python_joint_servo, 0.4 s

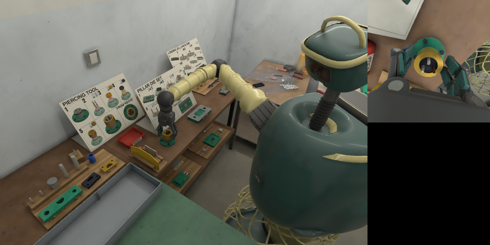R joints 137 89 44 131 91 90 163, 497 -451 57, 0 0 -100, -85 52 0, 74. Torso joints 530. Base. Camera 605 436 866, -17 -76 -63, -98 22 0
arm.servo_j([2.392, 1.555, 0.769, 2.282, 1.595, 1.577, 2.844])
arm.gripper.move(0.074)
torso.move(0.530)
base.move(0.000, 0.000, 0.000)

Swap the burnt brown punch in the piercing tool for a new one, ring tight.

arm.servo_j([2.392, 1.555, 0.769, 2.284, 1.595, 1.575, 2.845])
arm.gripper.move(0.034)
